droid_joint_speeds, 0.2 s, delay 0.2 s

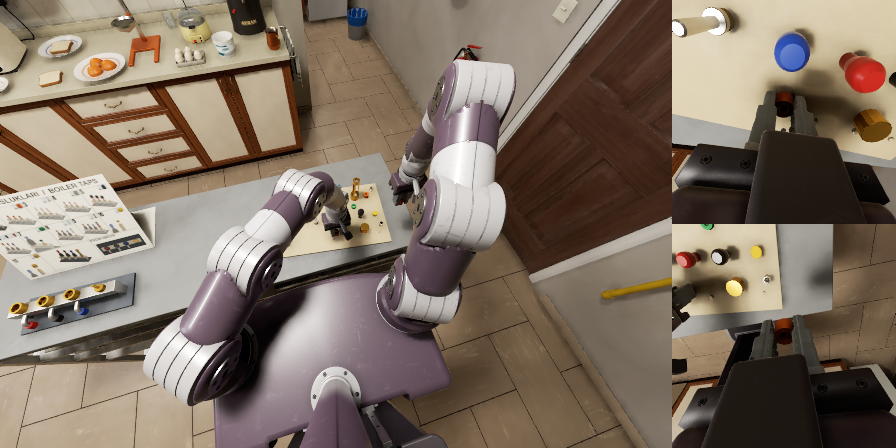R joints 26 25 31 101 0 23 -25, 381 -345 1022, 0 0 -100, 0 -100 0, 21. L joints -43 74 13 66 0 28 42, 405 -132 851, 0 0 -100, -1 -100 0, 20. Torso joints 855. Base. Camera 4 -20 1711, 45 -12 -89, -27 -96 0

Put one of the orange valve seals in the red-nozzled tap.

[0.00, 0.00, 0.00, 0.00, 0.00, 0.00, 0.00, 0.80, 0.00, -0.18, 0.03, 0.14, 0.00, 0.02, 0.00, 0.81, 0.000, 0.000, 0.000, 0.00]
